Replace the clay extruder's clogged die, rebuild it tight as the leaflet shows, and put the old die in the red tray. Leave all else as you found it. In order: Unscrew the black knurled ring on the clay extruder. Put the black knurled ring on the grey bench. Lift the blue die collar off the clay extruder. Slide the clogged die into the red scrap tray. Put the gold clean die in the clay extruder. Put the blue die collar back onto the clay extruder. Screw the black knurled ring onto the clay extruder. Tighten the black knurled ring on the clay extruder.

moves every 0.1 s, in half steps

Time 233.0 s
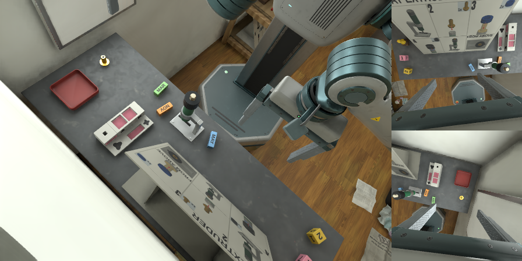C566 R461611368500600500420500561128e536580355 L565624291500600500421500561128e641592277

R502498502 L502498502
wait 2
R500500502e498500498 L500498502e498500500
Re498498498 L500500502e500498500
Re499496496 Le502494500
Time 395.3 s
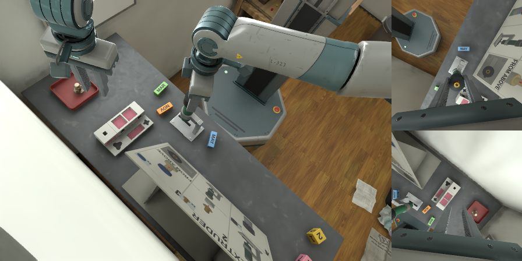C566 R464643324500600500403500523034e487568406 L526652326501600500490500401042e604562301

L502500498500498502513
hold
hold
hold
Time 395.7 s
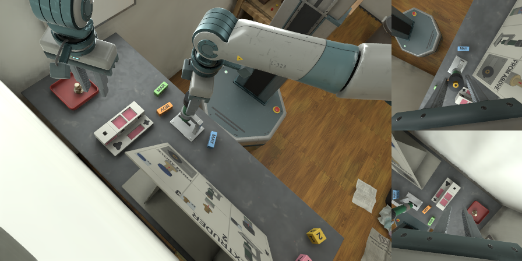C566 R464643324500600500403500523034e486568406 L525652325500600500490500400055e605562300

L503496504500492500500
L502496502500480500500
L502498502500458500500
L504498499500438500500e495504505
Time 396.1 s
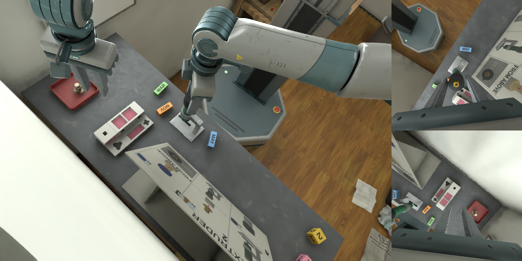C566 R464643324500600500403500523034e486568407 L525652325500600500505500400055e605562301

L504498501500410500500
L504496499500390500500
L504498501500374500500
L504498501500368500500e499514504
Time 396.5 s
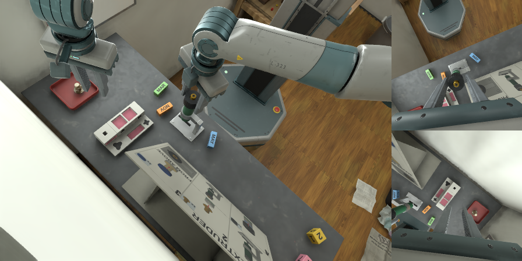C566 R464643324500600500403500523034e486568407 L526652325500600500563500422055e605564301

L504498501500364500500
L502498502500364500500
L504498499500364500500
L504498501500364500500e499514506
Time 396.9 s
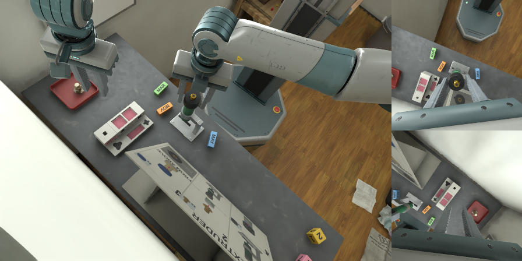C566 R464643324500600500403500523034e486569407 L526652325500600501600500490055e606566301

L504498501500362500500
L502496502500362500500
L502498502500362500500
L504498499500364500500
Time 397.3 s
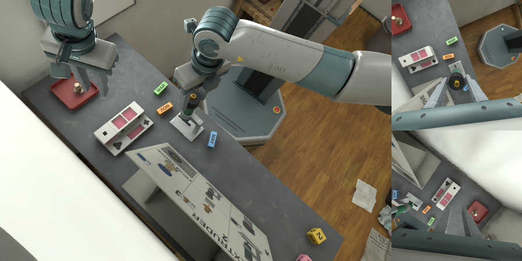C566 R464643324500600500403500523034e487568407 L526651325500600501582500557055e607569301

L504498501500364500500e497522509
L504498499500364500500
L502498502500362500500
L504500501500362500500e499518508
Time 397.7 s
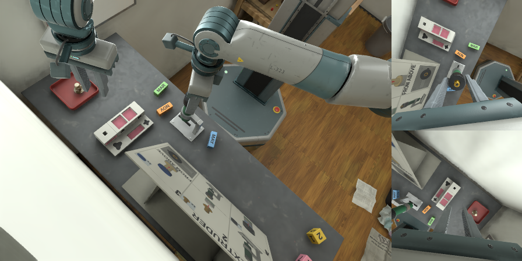C566 R464643324500600500403500523034e486568407 L526652326499600500507500600055e607572302

L504498499500362500500
L502498500500364500500
L502498500500364500500
L504500501500362500500
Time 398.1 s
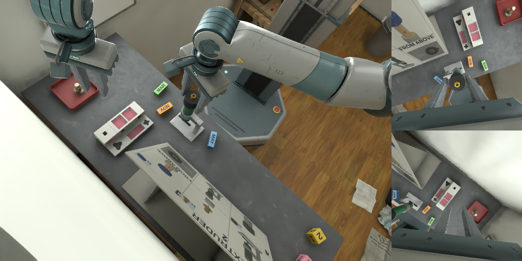C566 R464643324500600500403500523034e486568407 L526652326500600500434500575055e608576303

L502498502500362500500e500526514
L502498502500362500500
L502496500500364500500
L502498500500364500500
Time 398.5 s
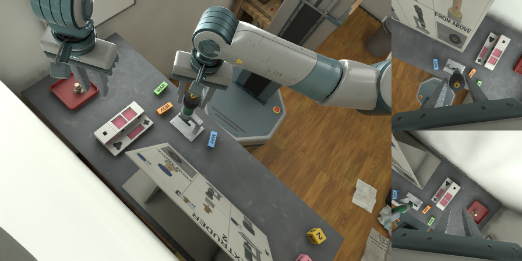C566 R464643324500600500403500523034e487568407 L526652326500600500400500505055e609581305

L504498501500366500500e500528516
L502498502498370500500
L504498499498386500500
L502498502500404502500
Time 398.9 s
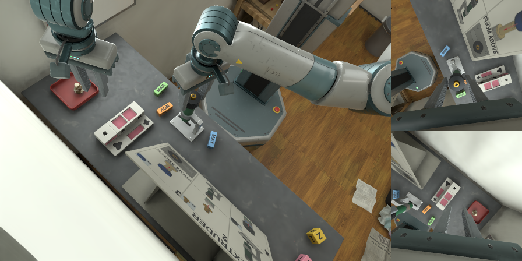C566 R464643324500600500403500523034e487568407 L525652326500600499422500437055e609585308

L504500499500430502500
L502500500500454500500
L504500499500476500500
L502498502
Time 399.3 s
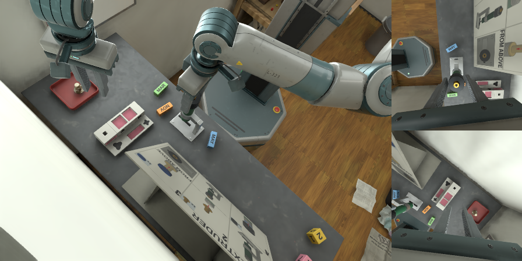C566 R464643324500600500403500523034e487568407 L526652326500600500441500419055e609589309

hold
hold
hold
L504498499498500500460
L504498499498500500460
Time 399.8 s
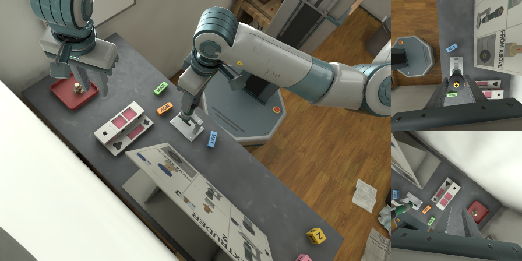C566 R464643324500600500403500523034e487568406 L526652326500600500442500419042e610589309

L504498499500500500460
L504498499500500500490
L504498499500502500490
L504498499500506500490
L504498499500516500500e495488495
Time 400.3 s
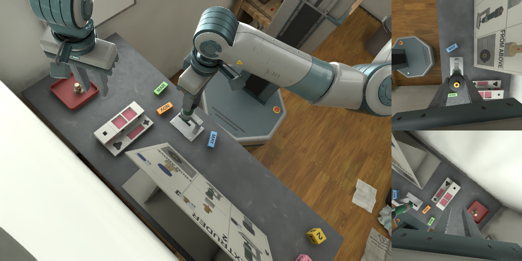C566 R464643324500600500403500523034e487568406 L525652326500600500441500419042e610589309

L504498499500532500500
L504498499500550500500
L504496499500572500500
L504496499500592500500
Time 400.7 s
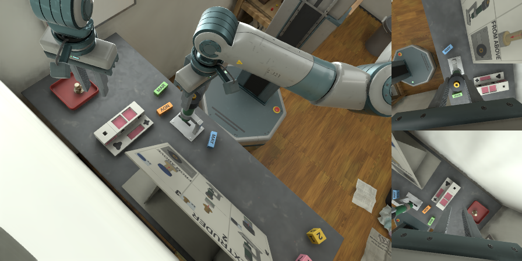C566 R464643324500600500403500523034e486569406 L526652326500600500423500436042e609586308

L504496499500608500500e492470489
L504496499500616500500
L504496499500622500500
L504498499500622500500
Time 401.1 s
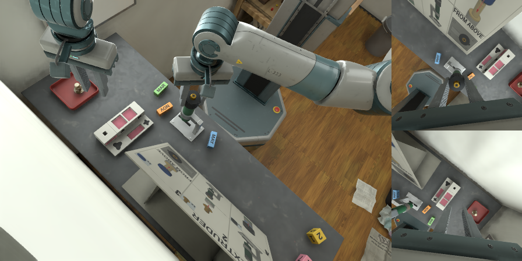C566 R463643324500600500403500523034e487568407 L526652326500600500401500486042e609582306

L504498499500624500500e491470491
L504498499500624500500
L504498501500624500500
L504498501500624500500
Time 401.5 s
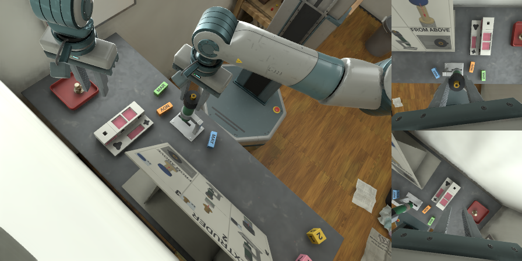C566 R464643324500600500403500523034e487568406 L526652326500600500421500562042e608578304

L504498501500624500500e493474493
L504496501500624500500
L506496499500622500500
L506498499500622500500
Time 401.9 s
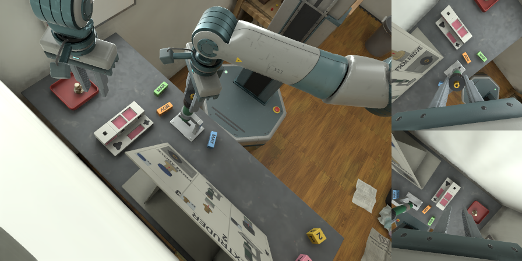C566 R464643324500600500403500523034e486569407 L526652326500600500473500596042e607574302

L506498499500622500500
L506498499500624500500e492478499
L506498499500624500500
L506498499500624500500
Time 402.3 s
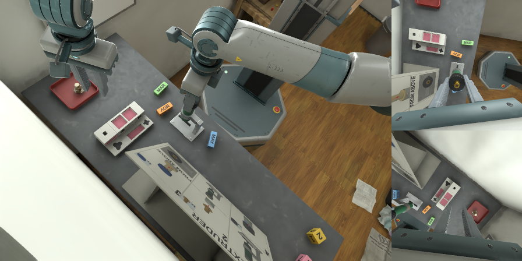C566 R463643324500600500403500523034e486568407 L526652326500600500550500587042e607570302

L506496497500624500500
L506496497500624500500
L506496497500624500500e492482499
L504496497500622500500
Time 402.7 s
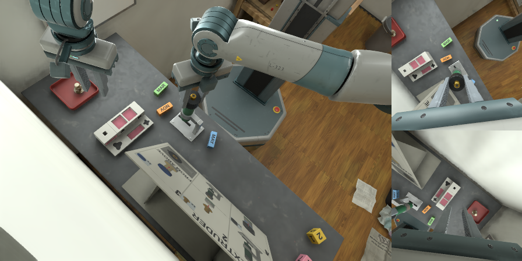C566 R463643324500600500403500523034e487568406 L526652326500600500595500533042e606568301

L504496497500622500500
L504496497500622500500
L504496499500624500500e494484501
L504496499500624500500
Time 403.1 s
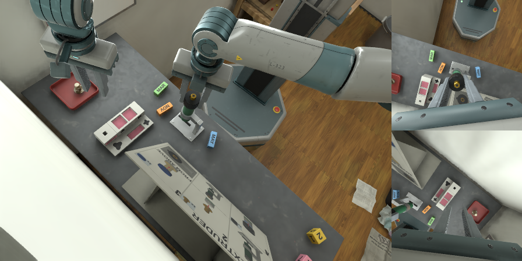C566 R464643324500600500403500523034e487568406 L526652326500600500593500463042e605565301

L504496497500624500500
L504496497500622500500
L504496497500618500500
L504496497500612500500e492488503
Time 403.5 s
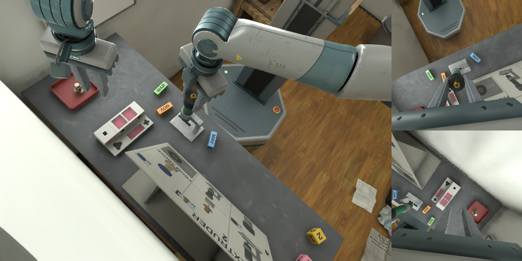C566 R464643324500600500403500523034e487568406 L526652326500600500554500416042e605564301

L504496497500596500500
L504496497500578500500
L504496497500556500500
L504496497500538500500
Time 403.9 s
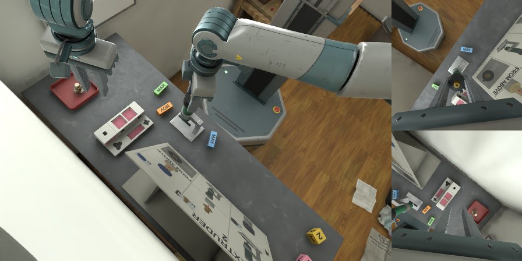C566 R463643324500600500403500523034e487568406 L526652326500600500500500400042e605562301

hold
L504496499500510500500
hold
hold
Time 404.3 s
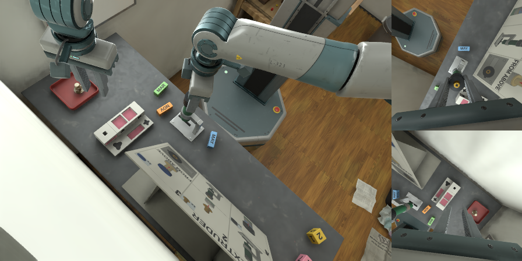C566 R464643324500600500403500523034e487568406 L526652326500600500490500400042e605562301

hold
L504496499500500500514
L504496499500498500513
hold
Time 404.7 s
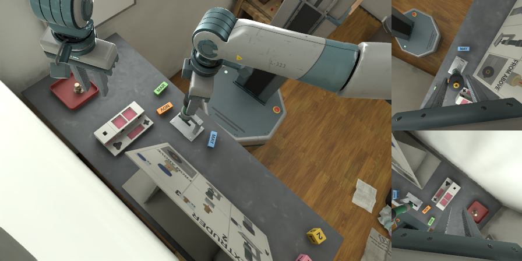C566 R464643324500600500403500523034e486568406 L526652325500600500490500401056e605562300

hold
L502498502500496500500
L502498502500488500500
L502498502500470500500
